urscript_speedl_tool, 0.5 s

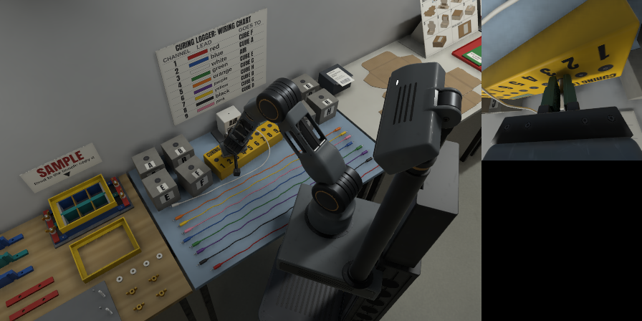R -85 1160 968, -15 86 49, -95 2 -32, 10. Base. Camera 1242, -3 78 62, 100 4 0

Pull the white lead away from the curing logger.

speedl(in_tool([-0.002, -0.002, 0.001, 0.00, 0.00, 0.00]), a=5)
rq_move(198)
set_base([0.000, 0.000, 0.000])
